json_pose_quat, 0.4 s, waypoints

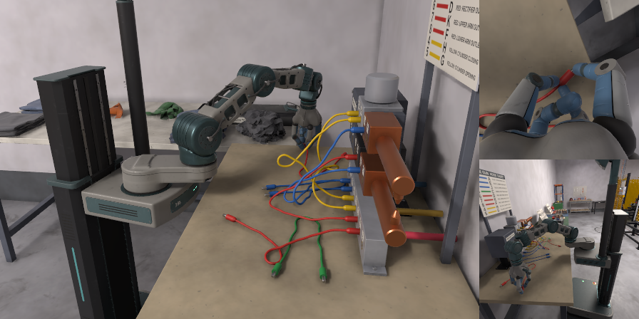R 432 547 33, -5 9 -99, 89 46 0, 3, tips 0 -12 158, 46 0 157, 0 10 156, 23 0 98. Base. Camera 758 -962 601, -35 86 -38, 93 36 -2
{"arm": {"position": [0.432, 0.547, 0.033], "rotation": [0.043, -0.519, -0.854, -0.027], "gripper": 0.003, "thumb": [0.000, -0.012, 0.158], "index": [0.046, 0.000, 0.157], "middle": [0.000, 0.010, 0.156], "ring": [0.023, 0.000, 0.098]}, "base": [0.000, 0.000, 0.000]}

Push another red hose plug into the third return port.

{"arm": {"position": [0.433, 0.546, 0.030], "rotation": [0.100, -0.515, -0.849, -0.064], "gripper": 0.000, "thumb": [0.000, 0.002, 0.151], "middle": [0.000, -0.005, 0.147], "ring": [0.023, 0.000, 0.099]}}
